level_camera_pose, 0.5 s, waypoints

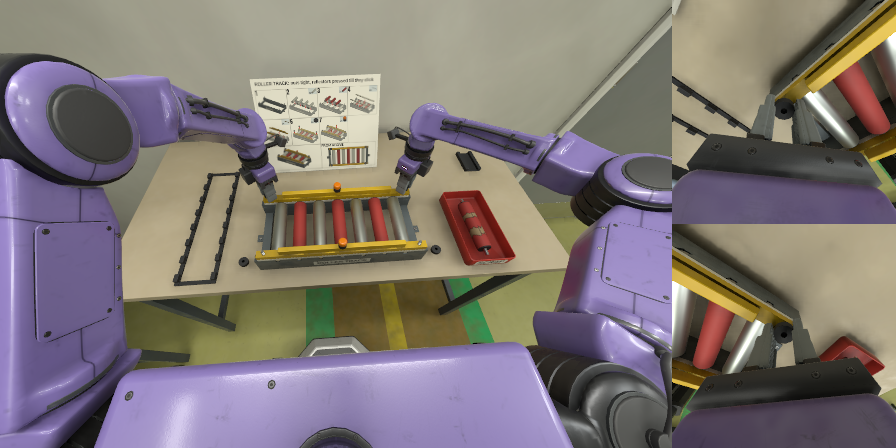R 208 511 465, 0 100 0, 68 0 74, 26. L -201 511 437, 0 100 0, 65 0 -76, 27. Base. Head -4 57. Camera 613, 0 84 54, 100 0 0
R552628366500600500568500574026 L450628359500600500565500424027 B500500500 E500500

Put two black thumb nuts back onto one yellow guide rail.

R552628366500600500593500464000 L450628360500600500454500411000
